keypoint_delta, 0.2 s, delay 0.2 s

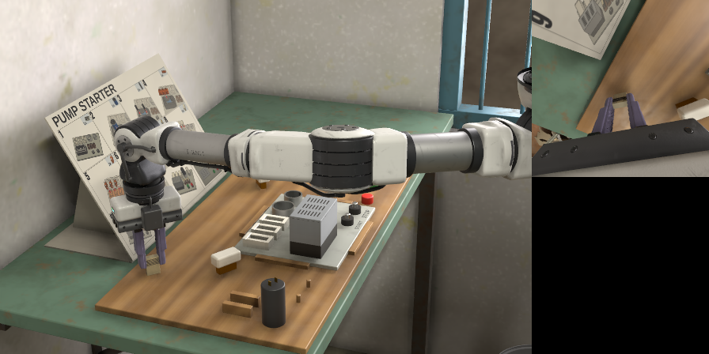R -218 748 1334, 1 100 1, 92 -1 38, 23. Camera 791, -1 41 91, 100 3 0

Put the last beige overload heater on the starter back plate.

R535452522506500506492501493
